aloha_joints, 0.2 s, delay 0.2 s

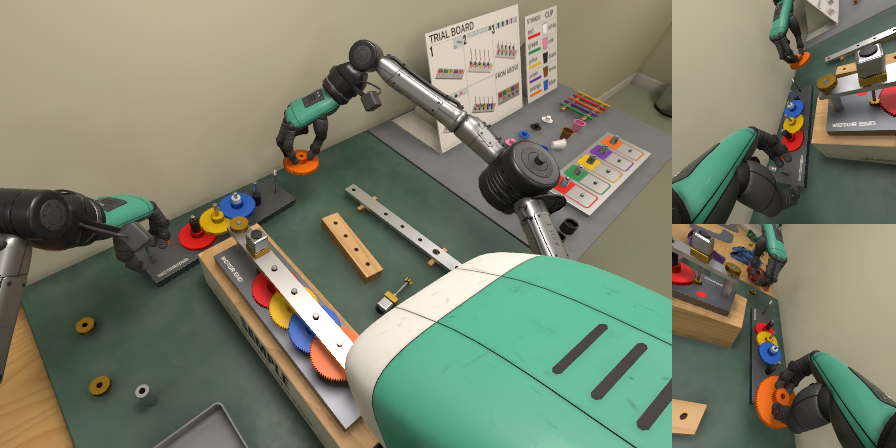R joints 128 35 -89 56 122 -78 -43, 691 -168 137, 1 4 -100, 41 91 4, 17, tips 15 33 124, 24 64 126, 6 66 125, -10 42 58, -22 41 53. L joints 115 48 -65 87 97 -81 -9, 627 168 137, 1 0 -100, -65 76 0, 32, tips 15 -23 125, 24 -70 125, 7 -71 126, -10 -40 66, -21 -39 60. Torso joints 83. Base. Camera 201 189 621, 48 -46 -75, -62 -78 8
[2.003, 0.834, -1.129, 1.514, 1.688, -1.417, -0.159, 0.34, 0.015, -0.023, 0.125, 0.024, -0.070, 0.125, 0.007, -0.071, 0.126, -0.010, -0.040, 0.066, -0.021, -0.039, 0.060, 2.240, 0.613, -1.545, 0.973, 2.135, -1.361, -0.743, 0.17, 0.015, 0.033, 0.124, 0.024, 0.064, 0.126, 0.006, 0.066, 0.125, -0.010, 0.042, 0.058, -0.022, 0.041, 0.053, 0.083, 0.000, 0.000, 0.000]

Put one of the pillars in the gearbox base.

[1.906, 1.082, -1.041, 1.749, 1.837, -1.447, -0.278, 0.34, 0.015, -0.023, 0.125, 0.024, -0.070, 0.125, 0.007, -0.071, 0.125, -0.010, -0.041, 0.065, -0.021, -0.039, 0.059, 2.266, 0.613, -1.603, 1.082, 2.049, -1.215, -0.483, 0.02, 0.015, 0.040, 0.123, 0.023, 0.062, 0.125, 0.007, 0.063, 0.124, -0.010, 0.043, 0.057, -0.022, 0.040, 0.053, 0.085, 0.000, 0.000, 0.000]
